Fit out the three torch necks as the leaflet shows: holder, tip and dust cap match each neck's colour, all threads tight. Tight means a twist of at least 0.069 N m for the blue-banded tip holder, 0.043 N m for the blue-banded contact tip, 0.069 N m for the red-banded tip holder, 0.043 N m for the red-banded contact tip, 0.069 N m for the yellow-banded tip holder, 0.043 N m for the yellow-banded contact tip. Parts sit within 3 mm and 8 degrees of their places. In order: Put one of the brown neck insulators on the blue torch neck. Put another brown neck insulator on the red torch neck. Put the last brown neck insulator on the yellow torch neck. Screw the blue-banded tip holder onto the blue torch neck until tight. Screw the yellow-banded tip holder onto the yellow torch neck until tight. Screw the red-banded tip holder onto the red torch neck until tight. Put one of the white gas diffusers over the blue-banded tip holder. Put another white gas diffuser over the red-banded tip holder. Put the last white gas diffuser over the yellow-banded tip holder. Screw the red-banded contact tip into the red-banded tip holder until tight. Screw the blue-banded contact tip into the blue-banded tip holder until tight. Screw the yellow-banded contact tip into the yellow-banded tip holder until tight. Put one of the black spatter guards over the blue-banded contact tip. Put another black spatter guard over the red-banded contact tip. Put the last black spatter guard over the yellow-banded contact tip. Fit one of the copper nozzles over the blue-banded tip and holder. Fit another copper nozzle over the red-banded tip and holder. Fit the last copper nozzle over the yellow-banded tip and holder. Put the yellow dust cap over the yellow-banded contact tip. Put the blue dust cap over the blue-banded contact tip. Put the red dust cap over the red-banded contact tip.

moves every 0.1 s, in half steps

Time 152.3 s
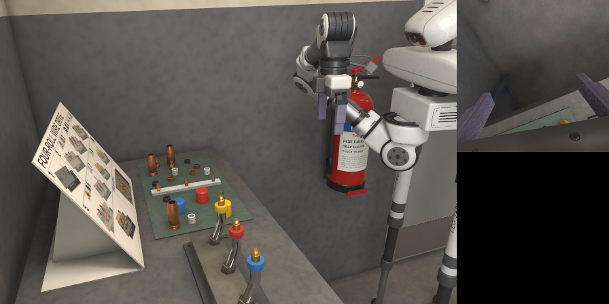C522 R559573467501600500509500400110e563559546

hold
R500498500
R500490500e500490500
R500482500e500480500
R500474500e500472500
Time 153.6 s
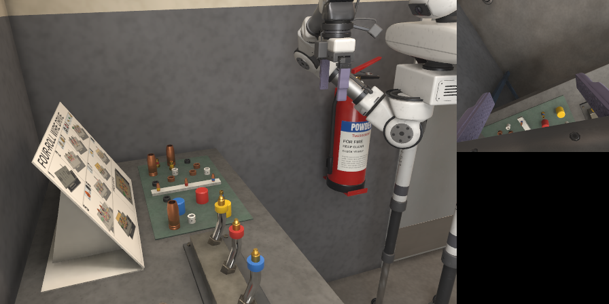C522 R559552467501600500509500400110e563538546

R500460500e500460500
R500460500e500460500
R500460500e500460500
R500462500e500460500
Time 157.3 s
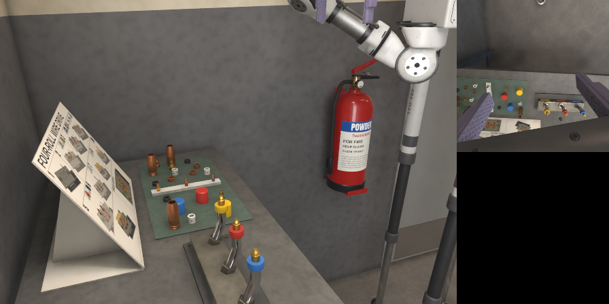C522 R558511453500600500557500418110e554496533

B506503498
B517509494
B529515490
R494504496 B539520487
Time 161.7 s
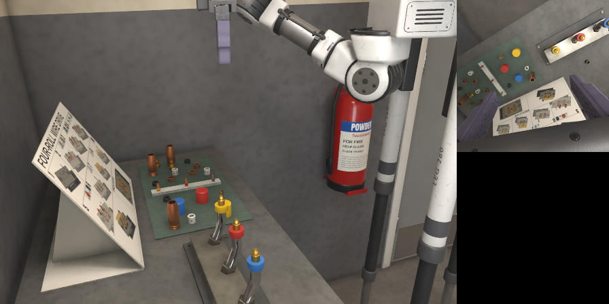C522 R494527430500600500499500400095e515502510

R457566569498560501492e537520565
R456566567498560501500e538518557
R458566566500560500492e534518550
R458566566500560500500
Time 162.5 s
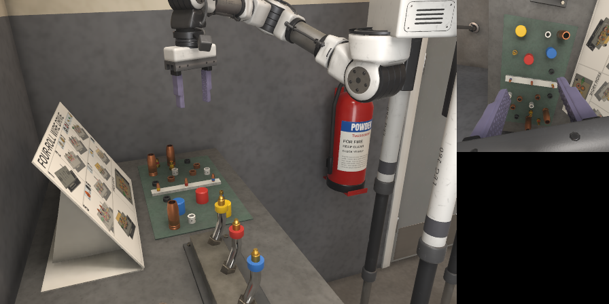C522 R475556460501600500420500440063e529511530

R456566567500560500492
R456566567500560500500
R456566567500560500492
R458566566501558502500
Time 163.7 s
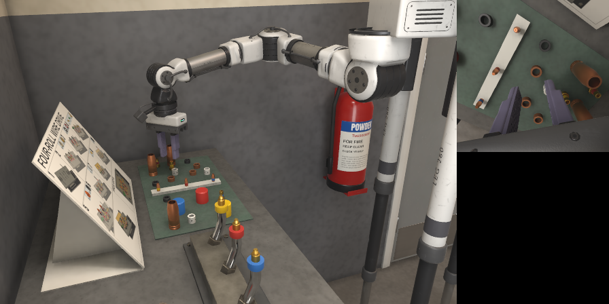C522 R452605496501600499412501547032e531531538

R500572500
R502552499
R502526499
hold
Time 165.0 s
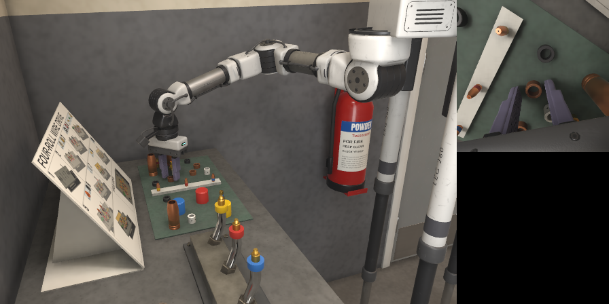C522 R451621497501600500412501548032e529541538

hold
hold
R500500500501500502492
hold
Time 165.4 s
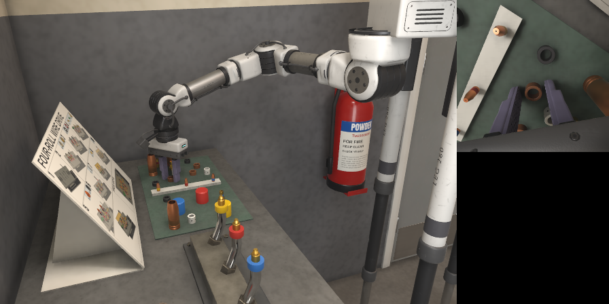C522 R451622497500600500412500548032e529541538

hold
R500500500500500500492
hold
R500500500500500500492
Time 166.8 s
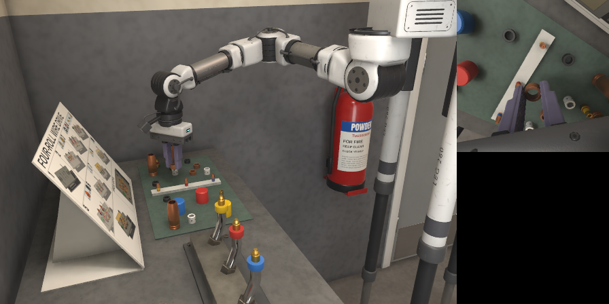C522 R456606485499600500412499548021e529532537

R538464407499500498500
R540470406
R539470404
R539470404
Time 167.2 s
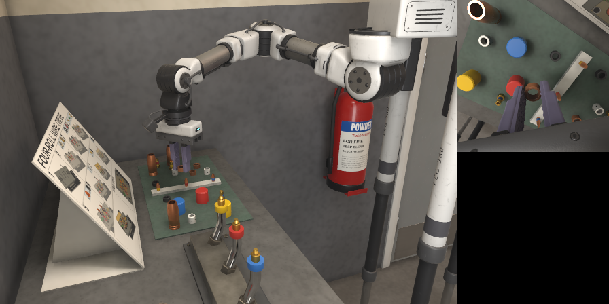C522 R466598462500600500412500548021e524526532

R539470404
R541472404
R542472405
R540470406
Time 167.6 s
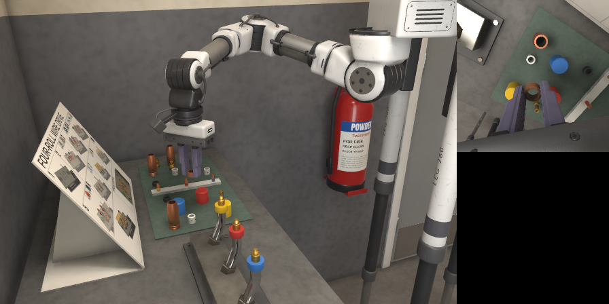C522 R475592441500600500412500548021e516521523

R539470404
R539472404
R540472406
R540470406
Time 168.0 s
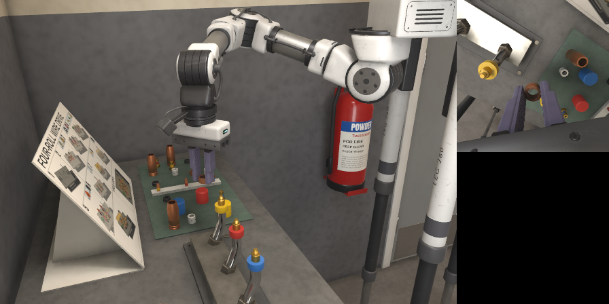C522 R483585420500600500412500548021e508517509

R539470404
R539472404
R539472404e468502418
R539472404e467516416
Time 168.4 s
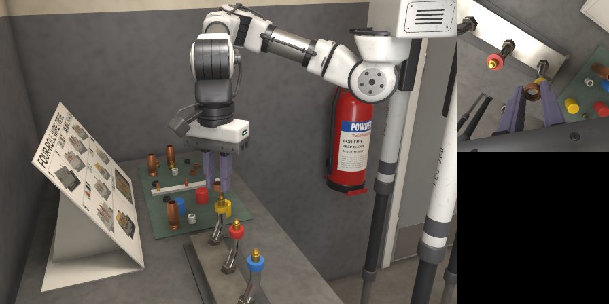C522 R491580402500600500412500548021e501514492

R540472406e475508413
R539474404
R541480404
R539492404
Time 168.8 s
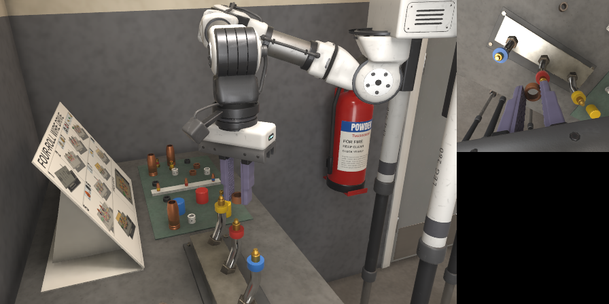C522 R500574381500600501412500548021e496514472

R535518415
R530542431
R518552458
R508546483499500498500
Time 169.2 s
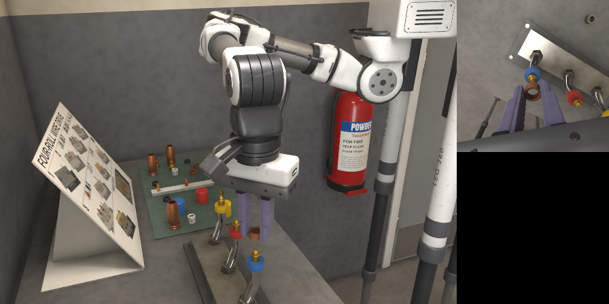C522 R506581366500600501412500548021e496517456

R501528497
hold
hold
hold
R500510500
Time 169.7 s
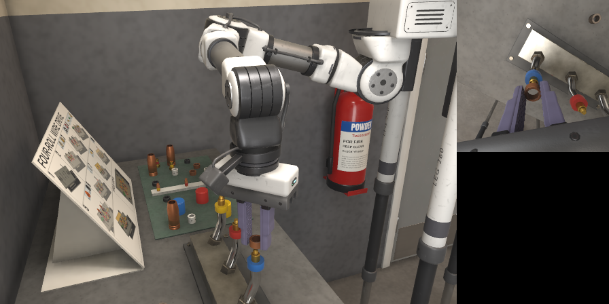C522 R506585366501600500412500548021e495519456

R497522499
R497524499
R500518500
R501514502
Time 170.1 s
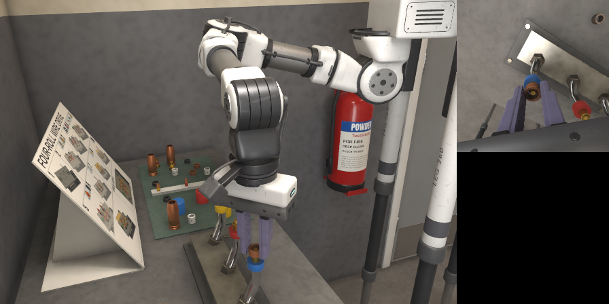C522 R506589366501600500412500548021e494521455

R500514500
R500512500
R500508500
R500504500
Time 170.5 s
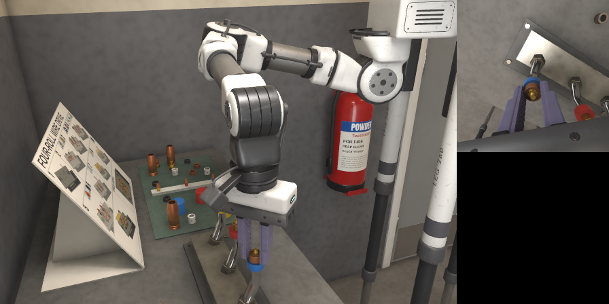C522 R505592366501600500412500548021e494522455

hold
hold
R500502500500500500511
hold
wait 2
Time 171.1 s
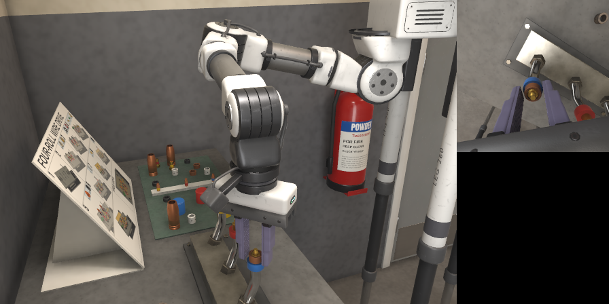C522 R505592366500600500412500548032e494522455

hold
hold
R500484500
R500458500
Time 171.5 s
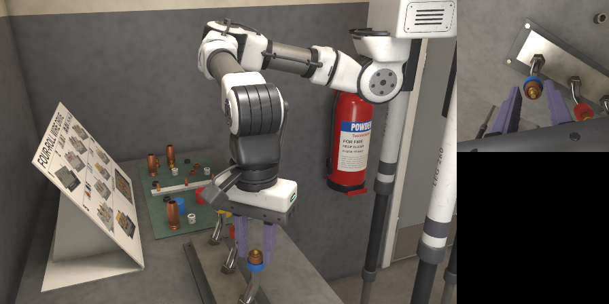C522 R506590366501600500412500548032e494522455

R497432508
R492414526501502502500
R484424551500504500500
R478456581500504500500
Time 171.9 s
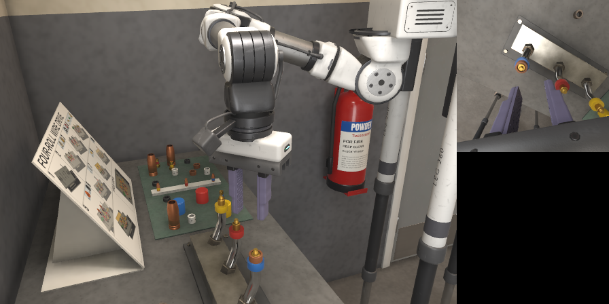C522 R503574374500600500413500549032e496514462

R471490599500506500500
R470512607500506500500
R472524606502506499500
R471528604502506499500
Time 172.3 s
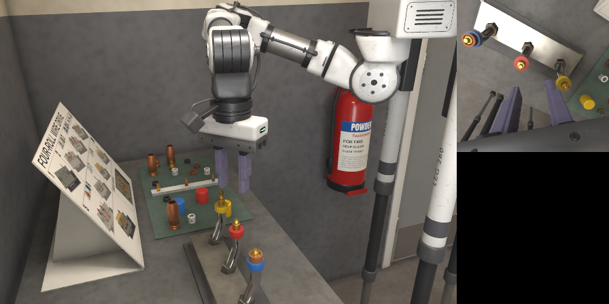C522 R498576394500600500415500553032e499513485

R470530602500506500500
R471530604500508500500
R471530604502508499500e535524594
R471530604502506499500
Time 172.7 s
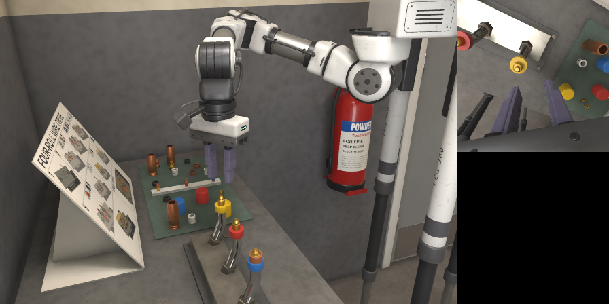C522 R491583419500600500418500557032e506518506

R471530604500506500500
R471530604500506500500
R470528602500506500500
R470530602500506500500
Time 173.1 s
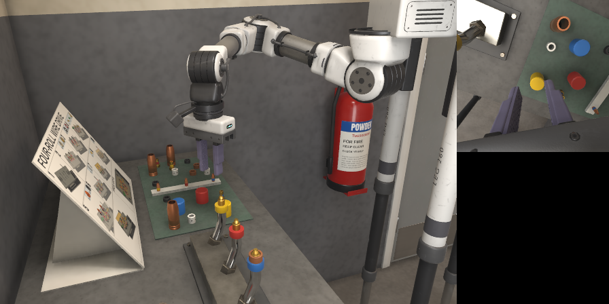C522 R485590442501600499421501561032e517522524

R469530605503506501500
R471530604503506501500
R471530604500508500500
R470530602500508500500
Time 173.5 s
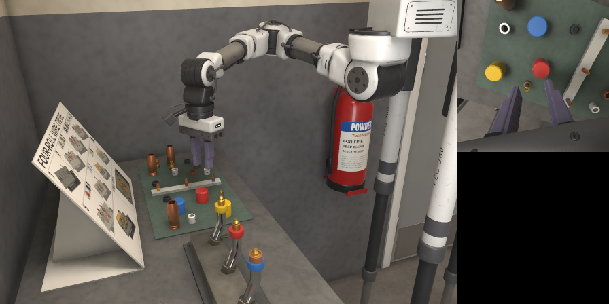C522 R478596465500600500424501565032e530526536

R470530602500506500500
R469530603501506502500
R469530605503506501500
R471532604502506499500
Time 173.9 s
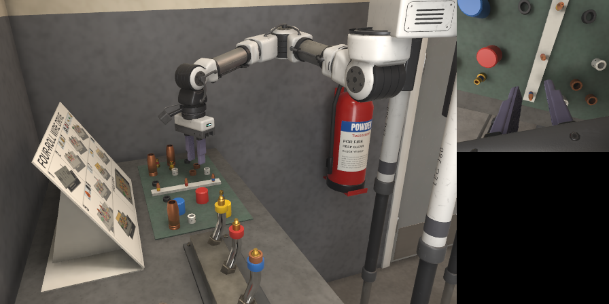C522 R472603487500600500427500568032e540530543

R473538599500506500500e531528519
R474542591501506502500e525530515
R479546574501506502500e516532510
R487546543500506500500
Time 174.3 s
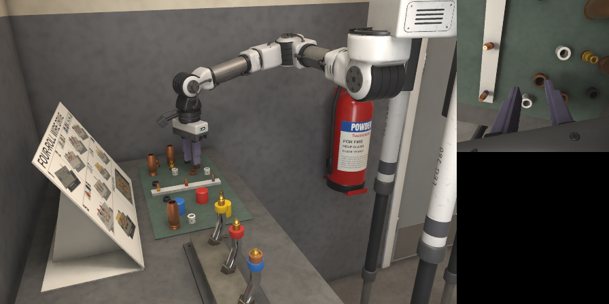C522 R467611504500600500430500571032e546537547

R494536520
hold
hold
R500500500
hold
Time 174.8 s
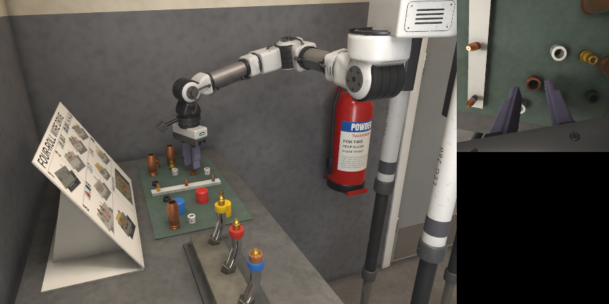C522 R467616507500600500431501572032e546539547

hold
R500510500
R500518500502500499500
R500522500
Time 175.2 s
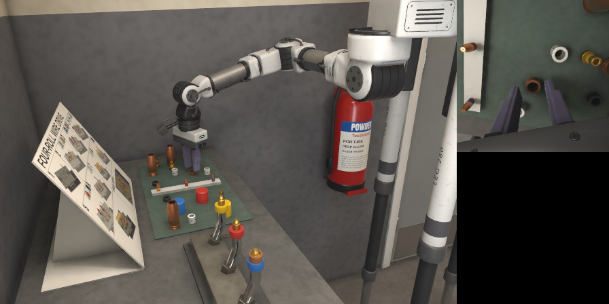C522 R467618507501600500431500572032e545540547

R499522498
R500518500
R500514500
hold
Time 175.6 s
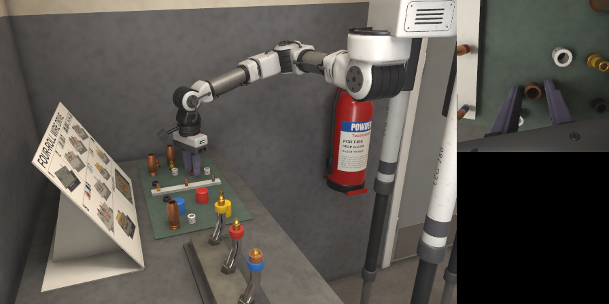C522 R467622507501600501431500572032e545542547

hold
R500500500500500500492
hold
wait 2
R500500500500500500492
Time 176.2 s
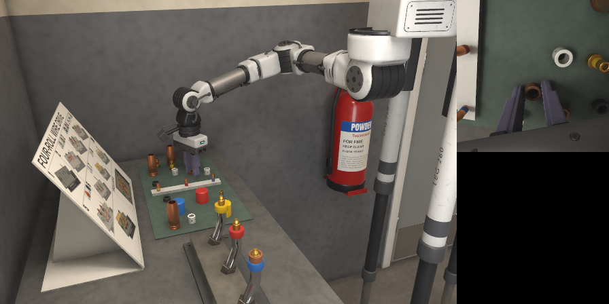C522 R466622507501600501431500572024e545542547

hold
R500500500500500500492
hold
hold
hold
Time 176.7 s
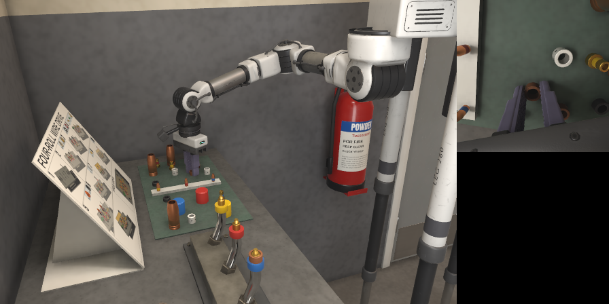C522 R466622507501600501431500572020e545542547

R501474497
R503448492
R510436464
R518438434
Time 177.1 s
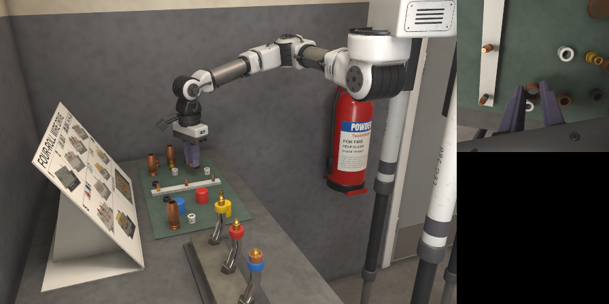C522 R467613503500600500431500572020e545537547

R523448412
R528460403
R529466401
R529470401
